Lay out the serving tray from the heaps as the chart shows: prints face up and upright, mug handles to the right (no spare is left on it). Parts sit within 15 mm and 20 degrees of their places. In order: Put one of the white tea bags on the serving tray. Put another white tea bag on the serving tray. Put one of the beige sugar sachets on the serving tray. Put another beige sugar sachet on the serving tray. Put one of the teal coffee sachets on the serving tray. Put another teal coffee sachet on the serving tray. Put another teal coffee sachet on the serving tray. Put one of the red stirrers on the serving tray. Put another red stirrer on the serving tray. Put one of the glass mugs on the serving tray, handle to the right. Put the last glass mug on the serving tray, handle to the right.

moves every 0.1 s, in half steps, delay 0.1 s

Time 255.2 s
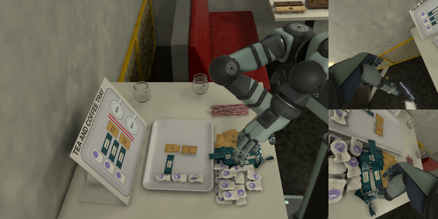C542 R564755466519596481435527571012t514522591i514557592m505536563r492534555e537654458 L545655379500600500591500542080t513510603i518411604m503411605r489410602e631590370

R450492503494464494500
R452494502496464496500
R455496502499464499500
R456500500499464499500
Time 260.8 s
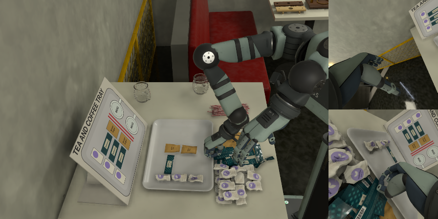C542 R531765468500600500400500492000t513534592i517542593m505537563r492534556e527661488 L544655379500600500591500542080t513510603i518411604m503411605r489410602e631591370

R503500500t502503498i500497497
Rt502506496i500494495m500500498r500500499
R503494500t502508494i501491493m500500497r500500497
R503482500
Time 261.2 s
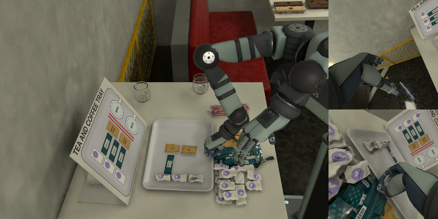C542 R531765468500600500400500492000t514535592i516542592m505536562r492534555e527661488 L544655379500600500591500542080t513510603i518411604m503411605r489410602e631591370

R503474500m500500497
R501470501500502500500m500500497r500500498
R501462501500506497500r500500498
R501452499500508494500t502506497i501496497m500500497r500500498
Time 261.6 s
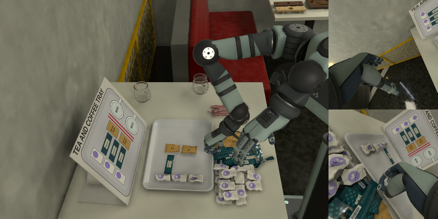C542 R531759468501600500400501493000t514535591i516542592m505536558r492534552e527658489 L544655379500600500591500542080t513510603i518411604m503411605r489410602e631591370

R500446500502508493500r500500498e500452514
R501444501502510493500m500501498r500501498e502450520
R501444501500510492500t502507496i501494496
R503444500499508493500m500501499
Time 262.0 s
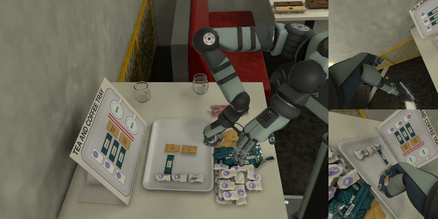C542 R531748468506600500400506500000t514535591i517543592m505537555r492534550e527648492 L544655379500600500591500542080t513510603i518411604m503411605r489410602e631590370

R503450500500508494500r500501499
R501460499502506496500m500500499
R501474499500504497500r500501499
R503488500
